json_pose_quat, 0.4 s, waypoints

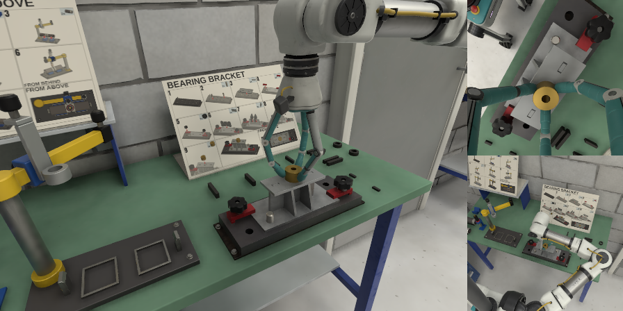R 508 -75 936, 2 -1 -100, 100 0 2, 30, tips 0 -20 199, 19 11 199, -18 11 199. Base. Camera 142 244 1225, 80 -39 -46, -47 -88 -6
{"arm": {"position": [0.508, -0.075, 0.936], "rotation": [0.008, 0.708, 0.706, 0.003], "gripper": 0.030, "thumb": [0.000, -0.020, 0.199], "index": [0.019, 0.011, 0.199], "middle": [-0.018, 0.011, 0.199]}, "base": [0.000, 0.000, 0.000]}

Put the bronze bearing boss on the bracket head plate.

{"arm": {"position": [0.508, -0.075, 0.934], "gripper": 0.034, "thumb": [0.000, -0.023, 0.199], "index": [0.020, 0.013, 0.199], "middle": [-0.020, 0.013, 0.199]}}
